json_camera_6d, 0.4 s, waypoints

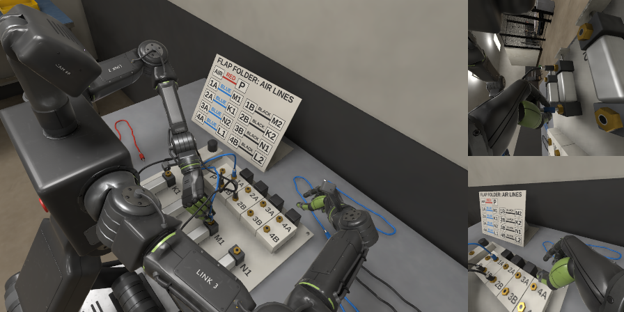R 197 123 833, -59 20 78, 59 -55 59, 14, tips 15 27 124, 15 67 125, 6 44 74, -10 40 66, -22 39 60. L -72 173 873, 60 73 32, 29 -58 76, 0, tips 11 -36 124, 16 -57 126, 7 -45 63, -10 -43 56, -22 -42 51. Base. Camera 826, 6 -70 -71
{"right": {"position": [0.197, 0.123, 0.833], "rotation": [-0.552, -0.807, -0.209, 0.586, -0.554, 0.591], "gripper": 0.014, "thumb": [0.015, 0.027, 0.124], "index": [0.015, 0.067, 0.125], "middle": [0.006, 0.044, 0.074], "ring": [-0.010, 0.040, 0.066], "little": [-0.022, 0.039, 0.060]}, "left": {"position": [-0.072, 0.173, 0.873], "rotation": [-0.741, 0.368, 0.561, 0.292, -0.577, 0.763], "gripper": 0.000, "thumb": [0.011, -0.036, 0.124], "index": [0.016, -0.057, 0.126], "middle": [0.007, -0.045, 0.063], "ring": [-0.010, -0.043, 0.056], "little": [-0.022, -0.042, 0.051]}, "base": [0.000, 0.000, 0.000]}

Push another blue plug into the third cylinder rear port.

{"right": {"position": [0.197, 0.122, 0.833], "rotation": [-0.552, -0.807, -0.209, 0.586, -0.554, 0.591], "gripper": 0.014, "thumb": [0.015, 0.026, 0.124], "index": [0.015, 0.066, 0.125], "middle": [0.006, 0.044, 0.074], "ring": [-0.010, 0.040, 0.066], "little": [-0.021, 0.039, 0.060]}, "left": {"position": [-0.073, 0.176, 0.877], "rotation": [-0.747, 0.371, 0.552, 0.290, -0.564, 0.773], "gripper": 0.000, "thumb": [0.019, -0.069, 0.109], "index": [0.022, -0.026, 0.109], "middle": [0.007, -0.045, 0.063], "ring": [-0.010, -0.043, 0.056], "little": [-0.022, -0.042, 0.051]}, "base": [0.000, 0.000, 0.000]}
